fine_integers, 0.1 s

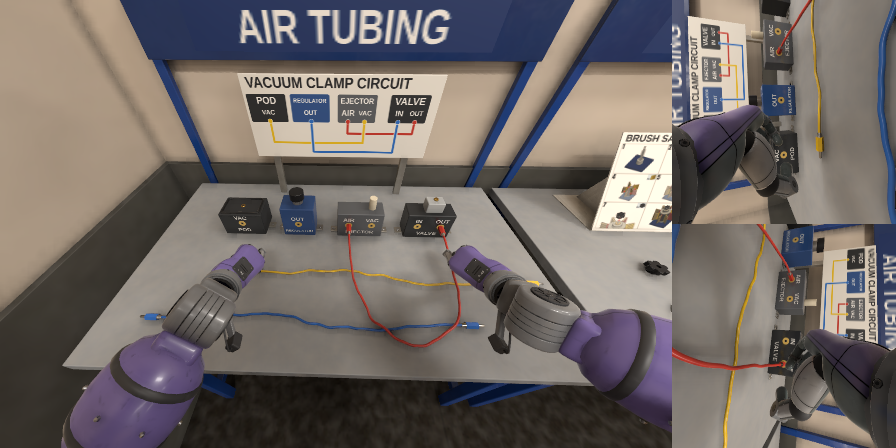R 450 -309 91, 57 -54 -62, 71 70 4, 18, tips 17 24 107, 17 70 108, 6 43 74, -10 40 66. L 430 244 93, 49 60 -64, -80 60 -5, 18, tips 17 -24 106, 17 -70 108, 7 -44 74, -10 -41 66. Base. Head 2 45. Camera 130 2 542, 70 2 -71, 3 -100 0
44968,-30939,9111,8901,20850,-3803,1775,1697,2385,10663,1715,6976,10818,641,4343,7422,-989,4020,6589,42951,24416,9286,-10465,20445,4354,1758,1722,-2401,10617,1697,-6955,10786,656,-4362,7369,-951,-4051,6579,0,0,0,314,7893

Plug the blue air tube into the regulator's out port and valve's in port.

43130,-31101,9057,10528,20491,-4491,1797,1687,2383,10670,1717,6980,10814,642,4314,7416,-1041,4061,6554,40962,28779,9006,-12232,19889,5121,1745,1780,-2385,10669,1755,-6988,10776,658,-4362,7378,-949,-4050,6587,-11,8,1,317,7888
